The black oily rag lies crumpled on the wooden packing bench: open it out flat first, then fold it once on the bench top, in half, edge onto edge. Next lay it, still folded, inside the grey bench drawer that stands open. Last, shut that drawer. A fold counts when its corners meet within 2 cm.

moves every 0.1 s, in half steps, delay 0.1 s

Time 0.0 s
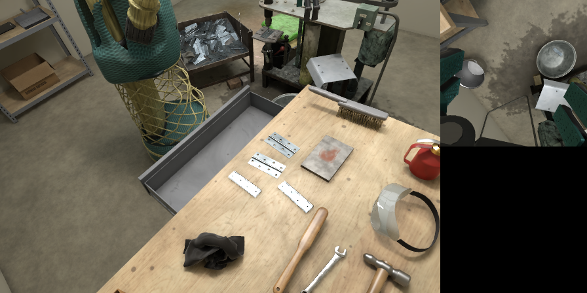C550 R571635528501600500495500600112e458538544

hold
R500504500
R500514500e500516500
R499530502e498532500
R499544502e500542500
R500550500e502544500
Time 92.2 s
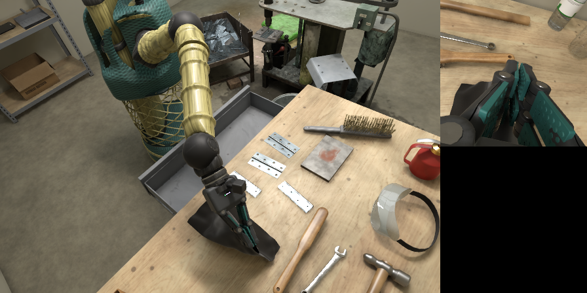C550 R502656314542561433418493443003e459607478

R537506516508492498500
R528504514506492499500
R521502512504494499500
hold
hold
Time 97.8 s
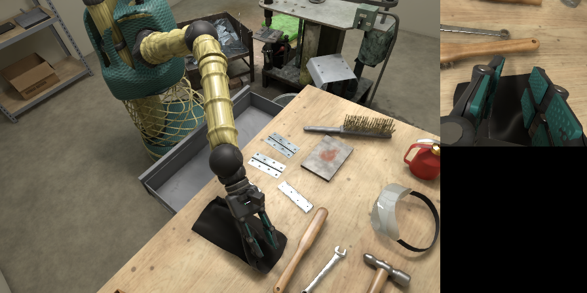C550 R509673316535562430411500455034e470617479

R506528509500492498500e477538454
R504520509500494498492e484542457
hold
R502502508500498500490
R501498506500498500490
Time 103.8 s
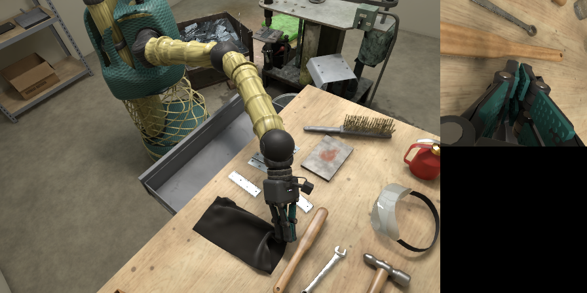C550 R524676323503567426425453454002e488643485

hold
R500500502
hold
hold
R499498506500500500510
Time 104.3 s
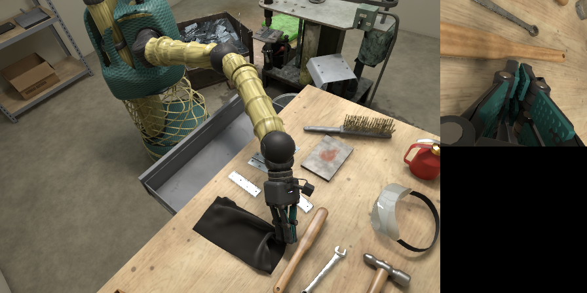C550 R524677323503567426425453454002e488644484

R499494506500500500511e477514470
R499492506
R498492509500500500503
R498494509
R498490511
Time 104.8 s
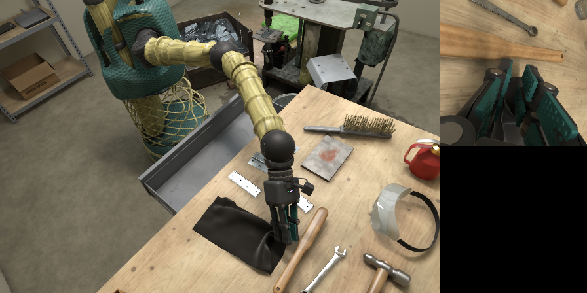C550 R525676323503567426425453454017e488641485

R497484515
R497478521500500500504
R496468528
R491458533501498498503
R483458535507490496500
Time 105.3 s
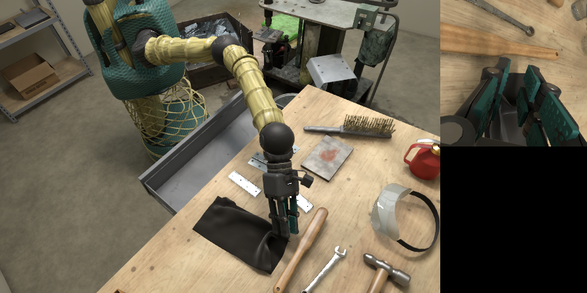C550 R524670328503567426425453454023e490635492

R475464535515482494504
R467470534521476491500
R463474535522474491500
R455484535523474495500
R444496534524474497503
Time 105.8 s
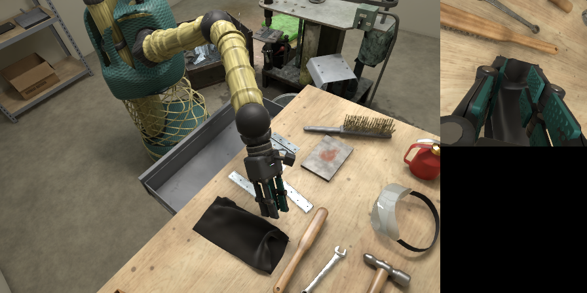C550 R515660337521577439433466434028e479612493

R434514534526474498500
R426526534527474500500e429460459
R427534531527476502500e434468462
R431532528525478502500
R442526524521482501500
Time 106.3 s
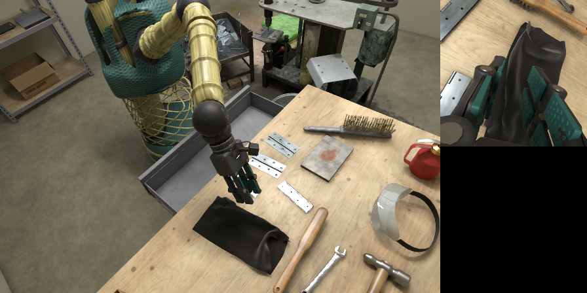C550 R497663348533587464451483414031e462599487

R452516523516486500500
R464506523511488502500
R474498522507492503500
R488492519
hold
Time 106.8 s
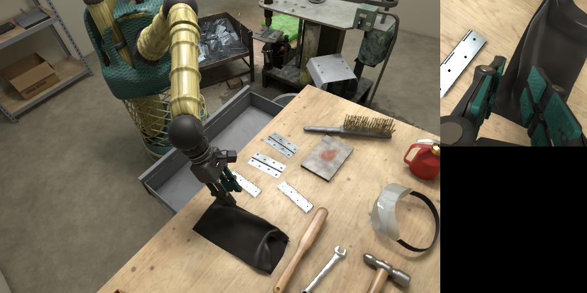C550 R487668351535591478461493408031e456594487

R499490515500500500500
hold
hold
R501498504
R500504502500498502500
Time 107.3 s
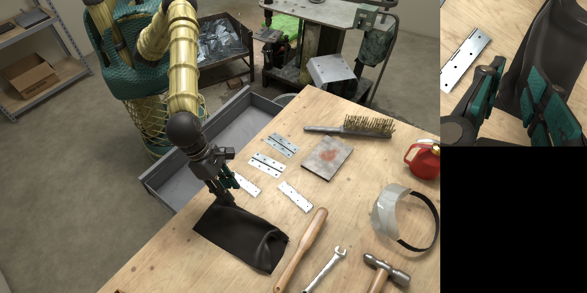C550 R486666353535591478461493408031e456592490

R500510500503494503500
R502514500503490505503
R501520498503488505500
R501526498504486507500
R501526498504482509500
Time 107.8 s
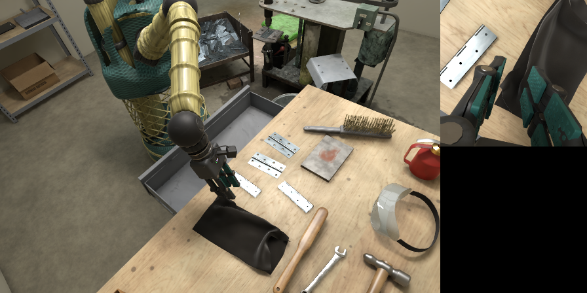C550 R487667354533593482467493406031e456595485

R502526500506482509500
R500524500504486507500
R500524502501492504500
R501528504500496502500
R499526506
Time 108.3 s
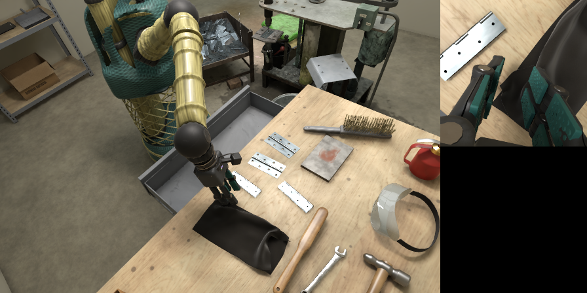C550 R487675354528595489481495402034e457602480

R498518509
R499506513500500498492
hold
R499490513498500500485
R502492510
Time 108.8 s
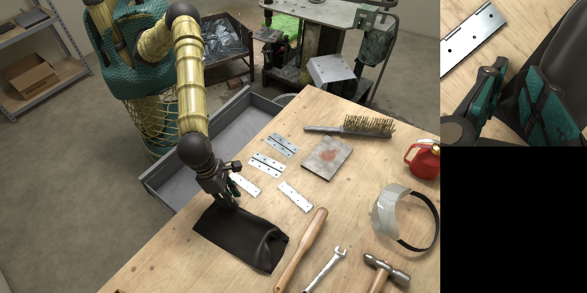C550 R487681353529595490481496402026e458600483

R504494509500500500492
R499498506500500500500
R497500503500500500495
R500504502
hold
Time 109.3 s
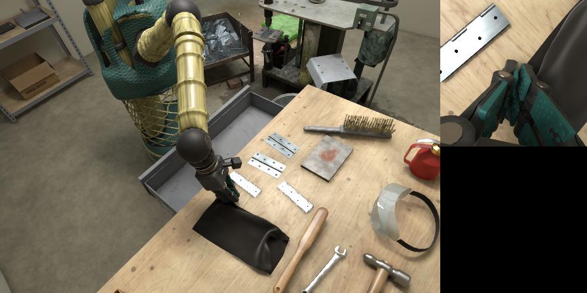C550 R487679355529595490481495402002e458599484

hold
hold
hold
R501504498
R499504496
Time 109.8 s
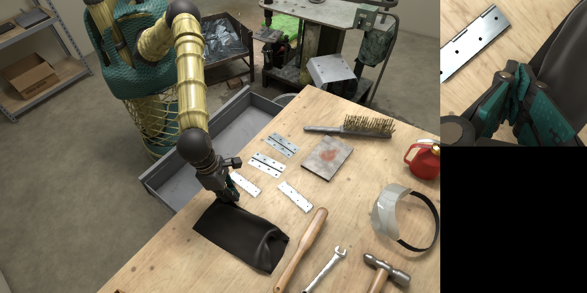C550 R487679355529595490481495402002e458601482

R499504496
hold
hold
hold
R497490503
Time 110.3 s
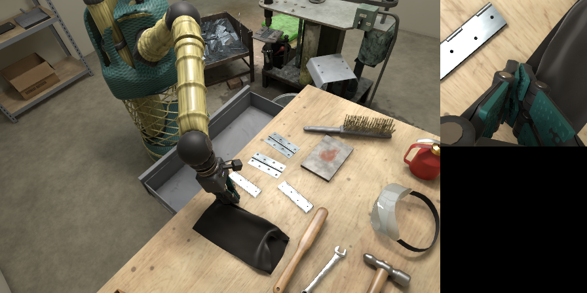C550 R487680353529595490481495402002e458602481

R494478501e483518471
R492468502
R490462502498500500500
R489464505495496503500
R485470508489494505500
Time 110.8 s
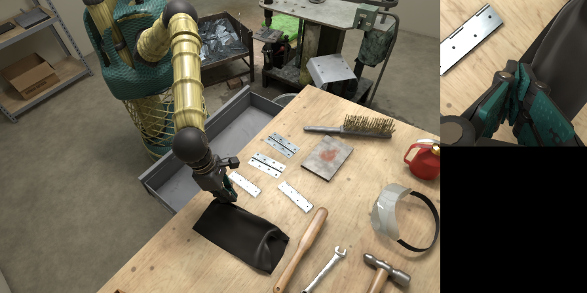C550 R485674352528595489481494402002e456598483

R484476510485494506500
R487480513483494508500
R491486512485494508500
R490492511487494507500
R491496504491496504500
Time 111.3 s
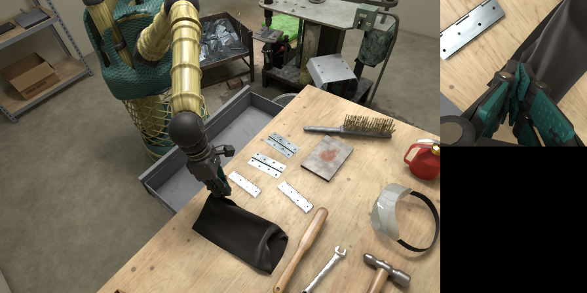C550 R482668354525595479487482402002e458593490

R494500501495498503500
R497504497
hold
R500510492
hold
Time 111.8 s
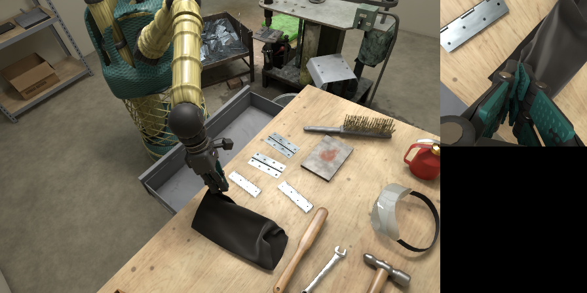C550 R480666356522594475490477403002e459593490

hold
hold
R500500498
R499494502
hold
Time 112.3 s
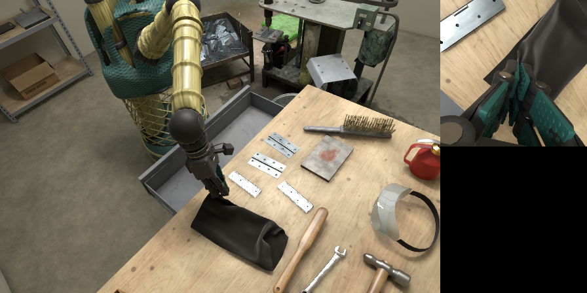C550 R480669353522594476490478403002e459595488

hold
hold
R499492513494500501500
R501498512491500504500
R503504514489500507500
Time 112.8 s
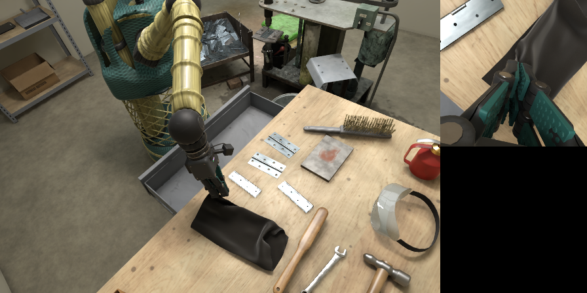C550 R480668354522594473490475404002e461592494

R503508512486500509500
R500514510480502511500
R504518509478502511500
R504520507476502514500e540530511
R503522505477502516500
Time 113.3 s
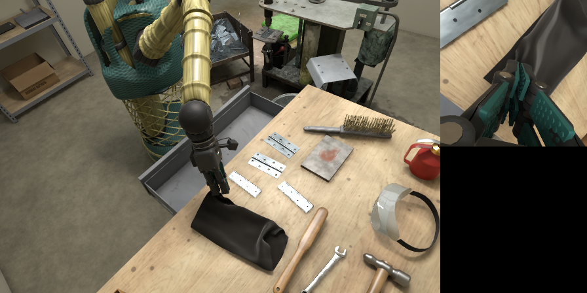C550 R481670357515590460491461408002e468593501

R502528501478502513500
R502532500482502512500
R499536496484504512500
R500534498488504509500
R503516503489502507500
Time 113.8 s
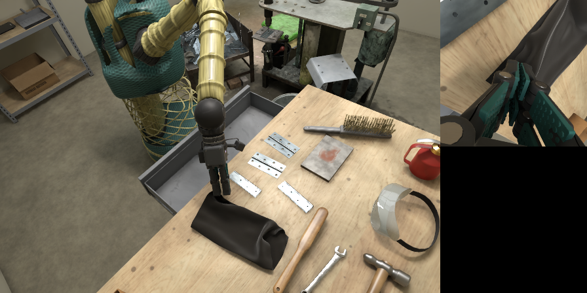C550 R481677358503582443495443418002e479600508

R500504508493500504500
R500498510496500501500
hold
hold
hold
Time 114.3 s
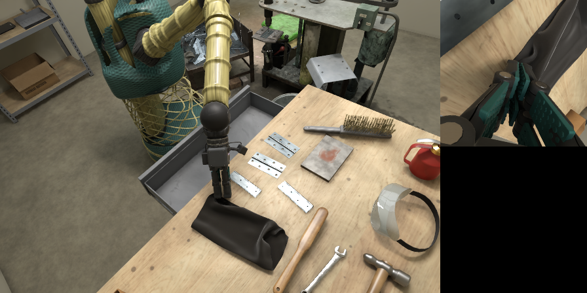C550 R482679359500579439496439421002e483602511

hold
hold
hold
R497494505498500500500
hold
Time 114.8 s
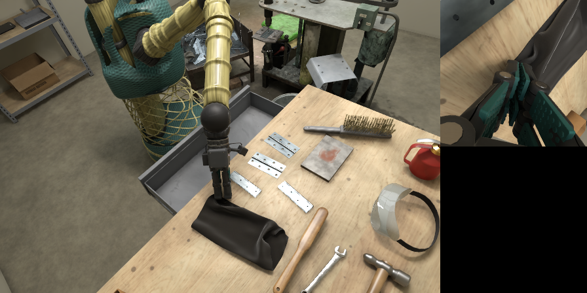C550 R482680358500579439496439421002e483602510

hold
R498498500
hold
hold
hold
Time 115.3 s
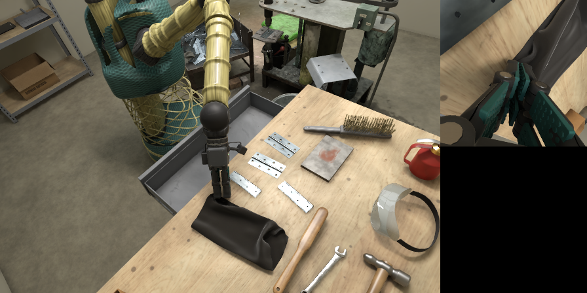C550 R482680358500579439496439421002e483602510

hold
R499494504500500500510
R500494502500500500511
R500494502
R501494504500500500503
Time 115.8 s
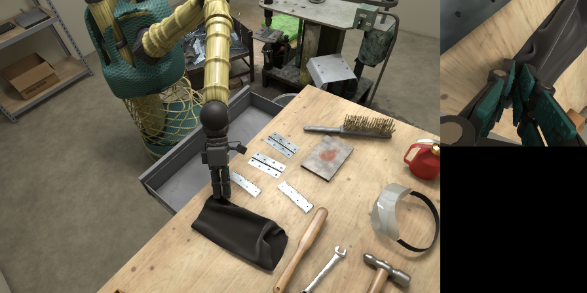C550 R482679359500579439496439421013e483602510

R499492504
R499488506
R499478513
R500468516500502500504
R506458517500504498500
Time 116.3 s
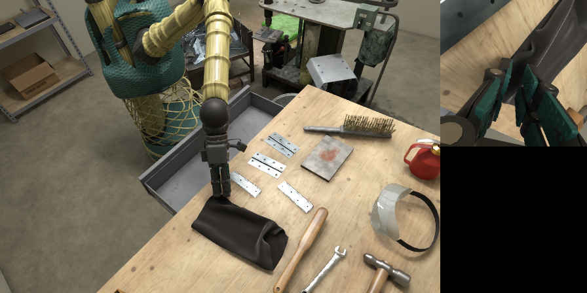C550 R482676361500579439496439421019e483600513

R511456512501506494500
R518462498501514485500
R522470487503522479504
R528478479503526479500
R529480475503526477500
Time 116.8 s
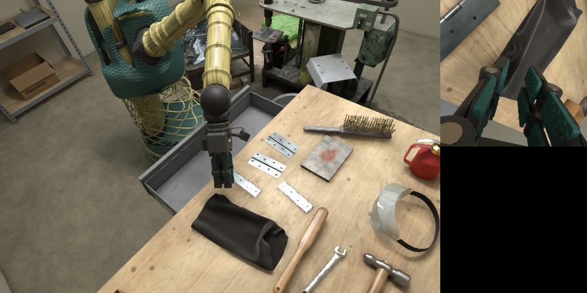C550 R485667361501580440482441421025e484601514

R529480475502526475500
R529480475502526475504
R533484474502526475500
R534490470502526475500
R537496465500526475500
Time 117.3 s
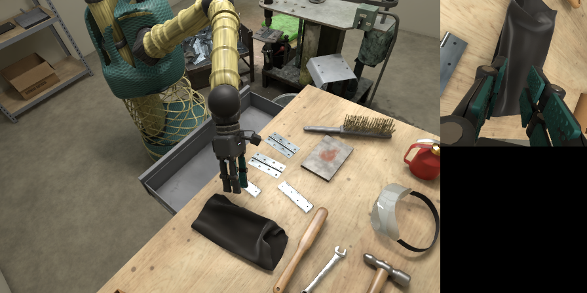C550 R494662354504581442450451428029e486609507

R540502462500526475500e495530462
R544508459500526475500
R541510458498526476500
R543512457498524476500
R544512459498524474500
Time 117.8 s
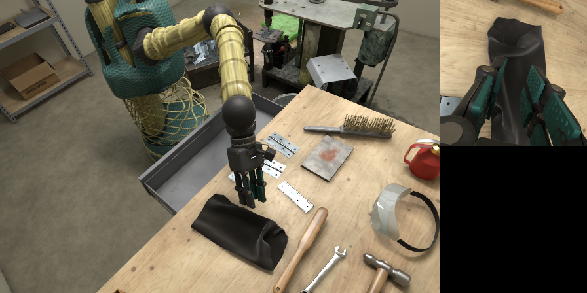C550 R507664342508580441422468446029e485621494

R542512459500526473500
R542510459500526475500
R541508464498524476500
R538506469497522478500
R531502476497518480500
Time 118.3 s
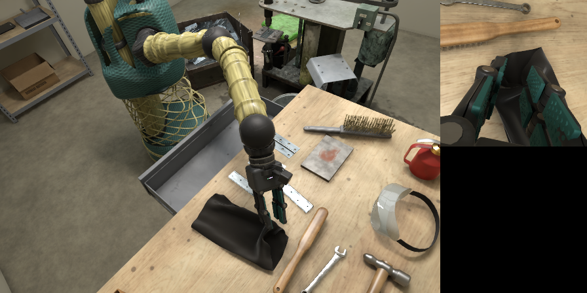C550 R518669329512579440406489467028e482633482

R525498484498514484500
R517494494497510488500
R511490504498508492500
R505488511
hold
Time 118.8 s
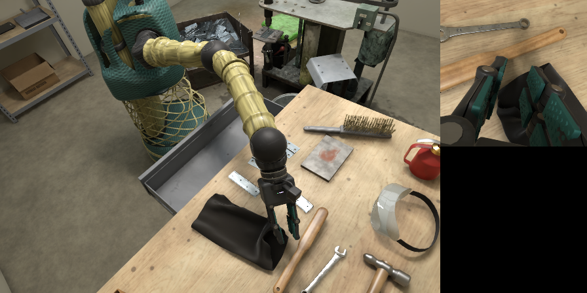C550 R524671323513578438402500478029e481635481

R500488516
hold
hold
hold
R499510504500504500500
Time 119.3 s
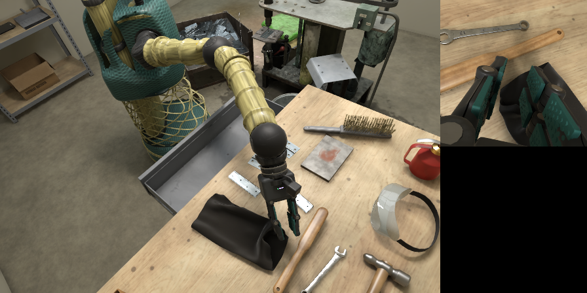C550 R524669325514577438402500478029e482633483

R495514505500506498500
R494518508500510498500
R491518512500512500500
R493520512498512500500
R494522512498510500500
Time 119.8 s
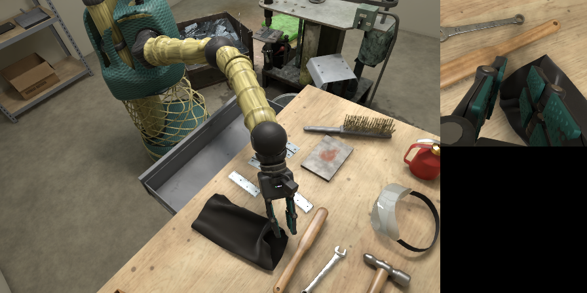C550 R522671327509576436401500486029e486637485

R494528508500506500500
R495532505
R496530501
R498522500500500500493
R499514502
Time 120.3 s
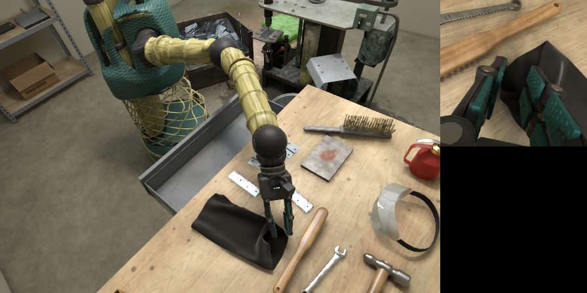C550 R521678329507576435401500490028e487641485

R499508502500500500490
hold
R500500500500500500493
R499500502500500500493
R497500507500500500495
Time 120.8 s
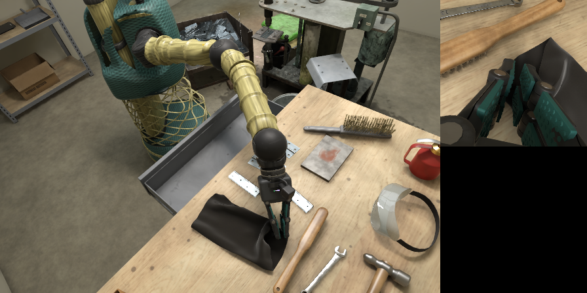C550 R521679328507576435400500490003e487641485

hold
R501498504
hold
hold
hold
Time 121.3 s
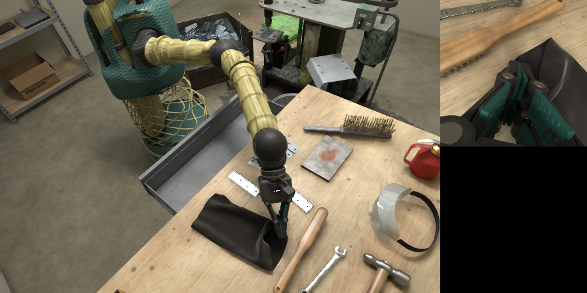C550 R521679328507576436400500490000e488641486

R499490504500500500510
R499480504500500500518
R497478505
R497482505500500500518
R499484504
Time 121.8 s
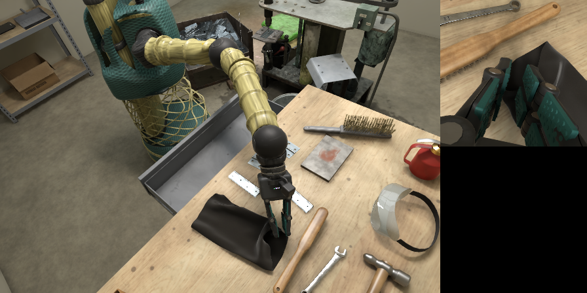C550 R521675328506576436400500490030e487639486

R499486504
hold
hold
hold
R495494503500496502500
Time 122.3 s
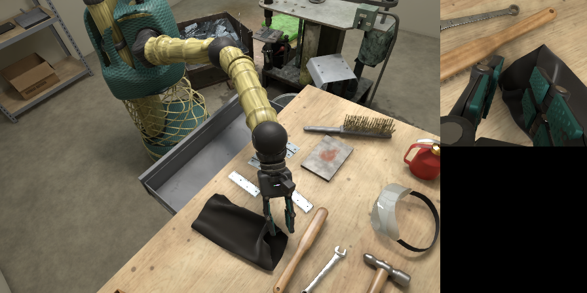C550 R521673329506576436400500490036e486639485

R491484506501490506503
R486474509502486510500
R482468512501482512505
R475464516502476516500e472480476
R468466520504472518500
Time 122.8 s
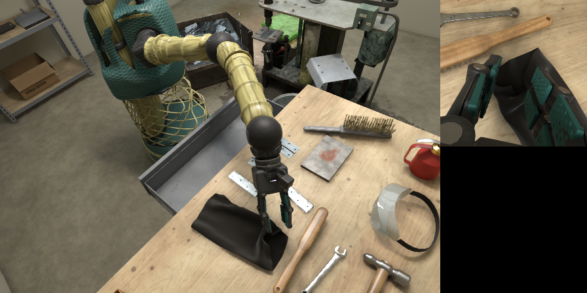C550 R518668330508578438403492478041e485634486

R464474523504470518500
R465486525506470519503
R462494523506468519500
R458498522508468519500
R457500520508470519500
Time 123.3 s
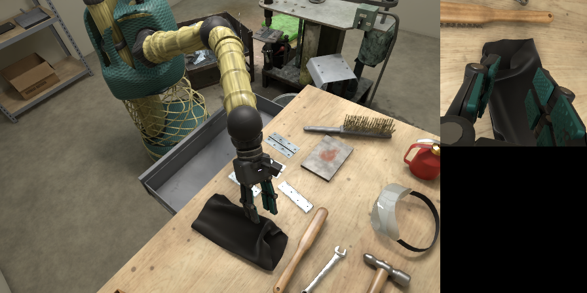C550 R506662336511583445418477448044e481619490

R459502520508470519503
R461504519508468519500
R459504518508468519500
R458506516508468519500
R458508514508468519504e469490474
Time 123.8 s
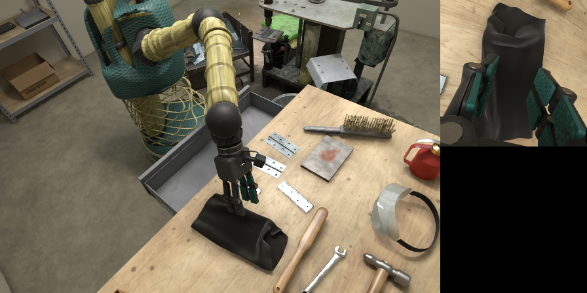C550 R495662341511588454443468424047e475612489

R462512513508470517500e469490474
R465512510508468517500
R473510508508466515500
R481508506507466511500
R483508506506466509500
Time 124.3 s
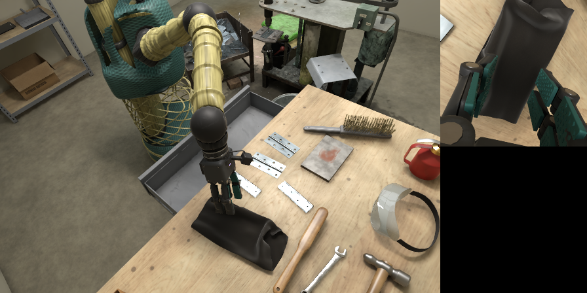C550 R487665343511593464474467409051e469608486

R483508506508466508503
R483506508508466508500
R483506508508464508500
R486506509508464508500
R484506510506466509500
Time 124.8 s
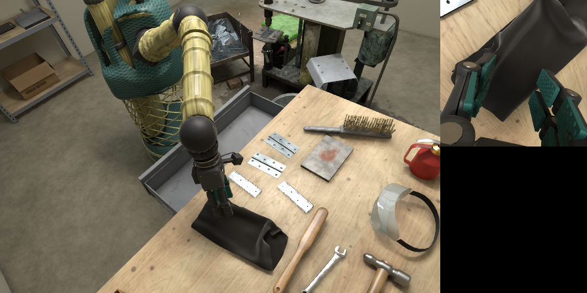C550 R482668344513596475509474404054e461605481

R483506508506466509500
R486508509507464511504
R486508509507464511500
R486510509508464508505
R483510506508466508500
